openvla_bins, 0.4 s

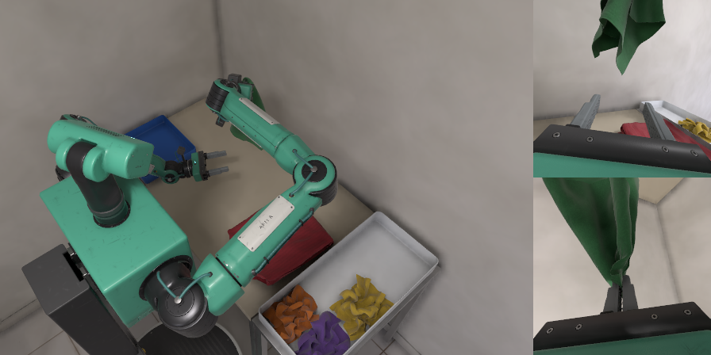R -76 -293 1389, 23 -35 91, -96 -20 17, 3. L -161 -62 1673, 98 -20 0, 16 77 -62, 69. Base. Camera 1543, 0 -61 -79

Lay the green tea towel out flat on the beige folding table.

128 128 128 128 128 128 14 136 124 131 131 139 128 161 128 128 128
